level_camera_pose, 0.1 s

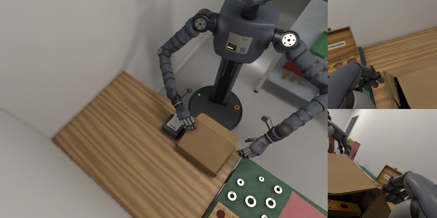R 111 1223 496, 41 73 -55, 20 -66 -73, 51, tips 15 14 124, 21 79 125, 4 80 125, -13 81 122, -27 83 109. L 382 1200 351, -46 87 16, 61 18 77, 75, tips 15 -2 124, 21 -91 125, 4 -91 126, -13 -92 121, -27 -90 109. Base. Camera 1386, -4 89 44, 100 5 0
R528806374541573445520434427051t500500500i500500500m500500500r500500500l500500500 L595800338454587516561518577075t500500500i500500500m500500500r500500500l500500500 B500500500

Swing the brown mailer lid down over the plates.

R528806374540574446522435427047t501502500i500495500l500501500 L594796340454589509561524576075l499497498
